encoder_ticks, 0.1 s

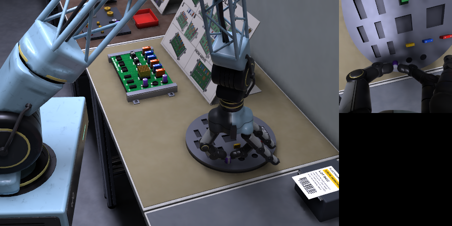R joints -13 39 17 124 -36 21 61, 533 245 32, 3 0 -100, 100 -1 3, 8, tips 0 -17 158, 30 122 159, 0 14 160, -30 120 161. Torso joints 580. Camera 346 -684 919, 2 79 -62, 100 -3 0
1899,2487,2246,3460,1642,2281,2743,8,0,-17,158,30,122,159,0,14,160,-30,120,161,580

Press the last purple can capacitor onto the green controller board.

1899,2487,2246,3460,1642,2281,2743,0,0,-14,156,30,116,164,0,8,157,-30,119,161,580
